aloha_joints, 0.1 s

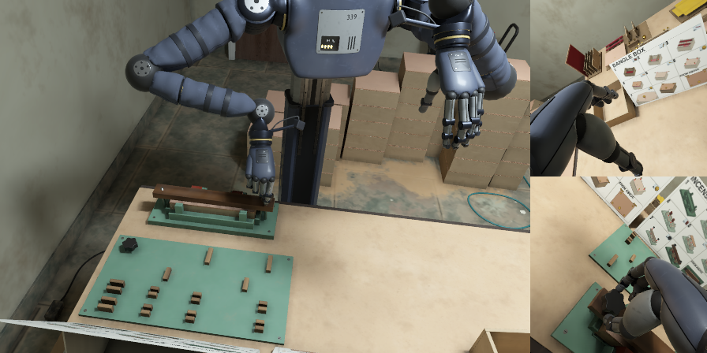R joints 41 65 -90 137 4 -75 93, 357 -220 107, 1 0 -100, 100 -9 1, 24, tips 15 19 124, 15 72 125, 6 45 69, -10 42 62, -22 41 56. L joints 77 14 -44 97 40 -115 51, 576 61 463, 0 0 -100, -100 0 0, 96, tips 15 12 123, 21 -106 124, 4 -106 125, -13 -107 122, -28 -104 102. Torso joints 793. Base. Camera 1207 -367 902, -75 13 -65, 14 99 3
[1.353, 0.243, -0.773, 1.692, 0.702, -2.009, 0.888, 1.00, 0.015, 0.012, 0.123, 0.021, -0.106, 0.124, 0.004, -0.106, 0.125, -0.013, -0.107, 0.122, -0.028, -0.104, 0.102, 0.717, 1.132, -1.568, 2.394, 0.063, -1.317, 1.621, 0.25, 0.015, 0.019, 0.124, 0.015, 0.072, 0.125, 0.006, 0.045, 0.069, -0.010, 0.042, 0.062, -0.022, 0.041, 0.056, 0.793, 0.000, 0.000, 0.000]

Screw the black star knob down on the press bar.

[1.352, 0.243, -0.773, 1.692, 0.702, -2.009, 0.888, 1.00, 0.015, 0.012, 0.123, 0.021, -0.106, 0.124, 0.004, -0.106, 0.125, -0.013, -0.107, 0.122, -0.028, -0.104, 0.102, 0.717, 1.131, -1.568, 2.394, 0.064, -1.318, 1.621, 0.24, 0.000, 0.022, 0.124, 0.029, 0.070, 0.125, 0.006, 0.045, 0.068, -0.010, 0.042, 0.061, -0.022, 0.041, 0.056, 0.793, 0.000, 0.000, 0.001]
